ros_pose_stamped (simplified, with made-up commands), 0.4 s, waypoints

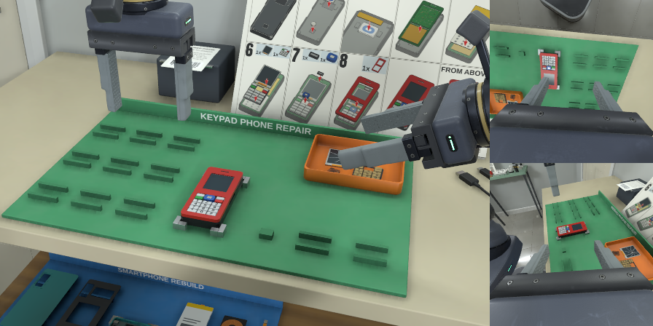R 509 43 153, -22 86 -46, 97 24 -1, 80. L 402 277 161, 1 -2 -100, -41 91 -2, 80. Camera -16 -212 468, 66 53 -52, 64 -77 2
right_pose: {position: {x: 0.5086, y: 0.0426, z: 0.1534}, orientation: {x: -0.526, y: -0.672, z: -0.319, w: 0.413}}
right_gripper: {position: 0.0802}
left_pose: {position: {x: 0.4022, y: 0.2766, z: 0.1606}, orientation: {x: -0.209, y: 0.978, z: -0.010, w: 0.002}}
left_gripper: {position: 0.0796}

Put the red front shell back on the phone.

finished: true
